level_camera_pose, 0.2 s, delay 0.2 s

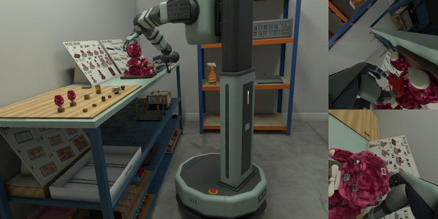R -232 60 1737, -9 98 18, -90 0 -44, 81, tips 13 -11 103, 18 86 105, 3 90 105, -11 90 102. L -93 147 1657, -96 14 24, -23 6 -97, 40, tips 16 -14 105, 18 -65 105, 4 -68 93, -10 -57 88. Base. Camera 1026, -2 28 96, 100 7 0
R442515684491598518410500456081t500500500i500500500m500500500r500500500 L477537664404514524477506403040t500500500i500500500m500500500r500500500 B500500500

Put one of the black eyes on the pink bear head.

Ri501503499 L475539666404513524477504403045i500499500m500490502r499491503
